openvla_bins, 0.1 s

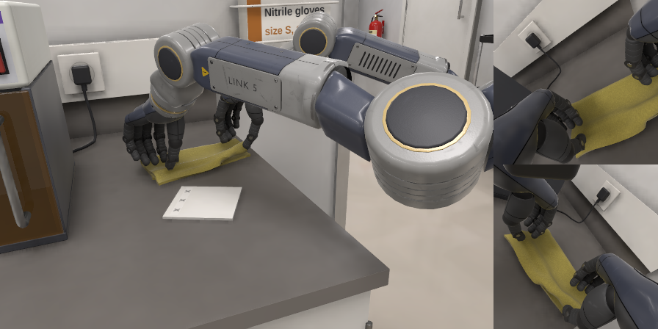R -20 -49 756, -12 90 41, -87 -29 39, 31, tips 15 24 124, 21 70 126, 4 70 125, -12 71 122, -28 73 109. L -140 -8 683, -4 87 49, 64 40 -66, 14, tips 15 -35 122, 21 -62 125, 4 -65 125, -12 -66 121, -28 -68 109. Camera 277, -4 -93 -38

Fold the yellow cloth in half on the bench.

128 131 129 128 128 128 86 128 128 128 128 128 128 128 128 128 128 128 128 128 128 128 128 131 129 128 127 128 8 128 133 129 128 125 129 128 128 128 128 128 128 128 128 128
